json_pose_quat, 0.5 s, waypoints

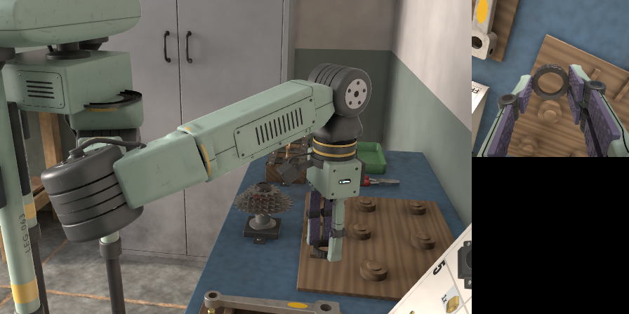R 652 -52 74, 0 0 -100, -53 85 0, 42. Base. Camera 733 -738 459, -31 89 -34, 95 32 0
{"arm": {"position": [0.652, -0.052, 0.074], "rotation": [0.002, -0.277, 0.961, 0.002], "gripper": 0.042}, "base": [0.000, 0.000, 0.000]}

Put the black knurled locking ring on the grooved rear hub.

{"arm": {"position": [0.622, -0.020, 0.129], "rotation": [-0.001, -0.331, 0.943, 0.001], "gripper": 0.032}}
